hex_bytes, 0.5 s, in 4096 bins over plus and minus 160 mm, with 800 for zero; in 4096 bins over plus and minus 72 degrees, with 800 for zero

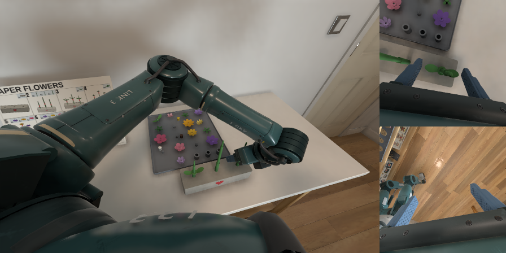R 575 209 -139, 0 100 0, 90 0 -44, 110. L 178 429 298, -15 87 48, 95 0 31, 82. Base. Head 26 44. Camera 1357, 0 70 72, 100 0 0

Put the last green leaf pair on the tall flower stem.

800800800800800800000A847916428298017B640E800800800800800
